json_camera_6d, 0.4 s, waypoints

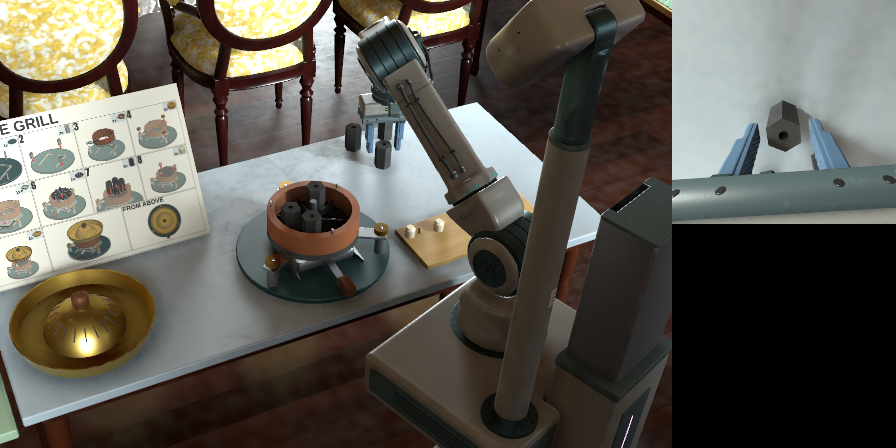R 103 -171 2119, -3 77 63, -98 11 -18, 50. Base. Camera 1259, 3 -77 -63
{"arm": {"position": [0.103, -0.171, 2.119], "rotation": [0.203, 0.625, -0.753, -0.979, 0.106, -0.176], "gripper": 0.050}, "base": [0.000, 0.000, 0.000]}

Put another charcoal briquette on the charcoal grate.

{"arm": {"position": [0.103, -0.171, 2.119], "rotation": [0.203, 0.626, -0.753, -0.979, 0.106, -0.176], "gripper": 0.045}, "base": [0.000, 0.000, 0.000]}
